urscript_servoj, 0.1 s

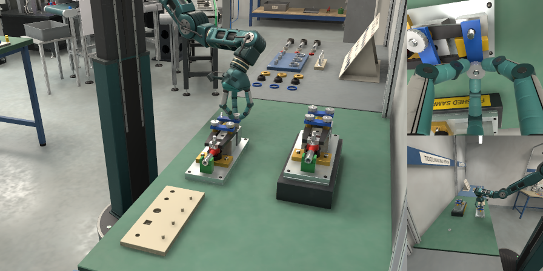R joints -4 41 51 -39 -101 -79, 582 -34 129, 1 1 -100, 21 98 1, 20, tips 0 -17 151, 16 10 151, -17 10 152. Torso joints 838. Base. Camera 1481 -1061 699, -65 63 -43, 70 71 -2
servoj([-0.0628, 0.7114, 0.8968, -0.6753, -1.7613, -1.3725])
rq_move(220)
set_thumb([0.000, -0.017, 0.151])
set_index([0.016, 0.010, 0.151])
set_middle([-0.017, 0.010, 0.152])
set_torso([0.838])
set_base([0.000, 0.000, 0.0000])

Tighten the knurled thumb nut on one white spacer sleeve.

servoj([-0.0362, 0.8511, 0.6246, -0.5573, -1.8935, -0.9629])
rq_move(245)
set_thumb([0.000, -0.004, 0.145])
set_index([-0.001, 0.000, 0.141])
set_middle([0.002, -0.001, 0.141])
set_base([0.000, 0.000, -0.0005])
